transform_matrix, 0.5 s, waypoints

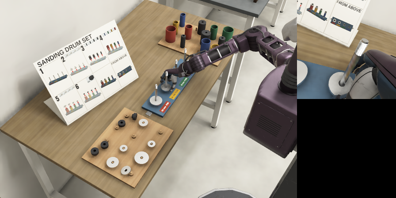R 562 -92 28, 5 37 -93, 100 -8 2, 28, tips 12 10 105, 12 65 105, 6 38 52, -8 35 47, -18 35 43. Base. Camera -72 744 1107, 44 -50 -74, -75 -66 0
matrix: 0.069 0.996 0.052 0.562 0.924 -0.083 0.372 -0.092 0.375 0.022 -0.927 0.028; gripper: 0.028; thumb: 0.012 0.010 0.105; index: 0.012 0.065 0.105; middle: 0.006 0.038 0.052; ring: -0.008 0.035 0.047; little: -0.018 0.035 0.043
base: 0.000 0.000 0.000

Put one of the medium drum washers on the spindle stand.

matrix: 0.069 0.996 0.053 0.562 0.924 -0.084 0.372 -0.093 0.375 0.024 -0.927 0.024; gripper: 0.013; thumb: 0.012 0.016 0.105; index: 0.013 0.059 0.105; ring: -0.008 0.035 0.048
